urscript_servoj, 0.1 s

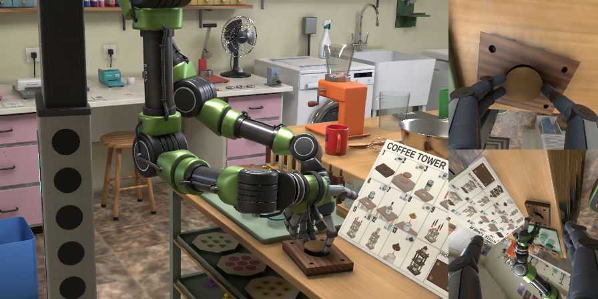R joints 71 -6 104 82 -88 133, 379 -442 226, 57 54 -62, -81 22 -55, 126, tips 0 -75 146, 12 74 147, -12 74 147. L joints -44 28 52 30 -49 130, 483 -220 52, 0 0 -100, 17 -99 0, 55, tips 0 37 145, 12 -35 147, -12 -35 147. Torso joints 710. Base. Camera -198 -1606 725, 28 92 -27, 96 -29 2
servoj([1.2338, -0.1030, 1.8206, 1.4380, -1.5285, 2.3186]) # right
rq_move(0) # right
set_thumb([0.000, -0.075, 0.146]) # right
set_index([0.012, 0.074, 0.147]) # right
set_middle([-0.012, 0.074, 0.147]) # right
servoj([-0.7600, 0.4835, 0.8999, 0.5285, -0.8610, 2.2606]) # left
rq_move(143) # left
set_thumb([0.000, 0.037, 0.145]) # left
set_index([0.012, -0.035, 0.147]) # left
set_middle([-0.012, -0.035, 0.147]) # left
set_torso([0.710])
set_base([0.000, 0.000, 0.0000])

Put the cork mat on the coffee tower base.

servoj([-0.7602, 0.4880, 0.8782, 0.5362, -0.8457, 2.2487]) # left
rq_move(173) # left
set_thumb([0.000, 0.027, 0.144]) # left
set_index([0.012, -0.026, 0.145]) # left
set_middle([-0.012, -0.026, 0.145]) # left
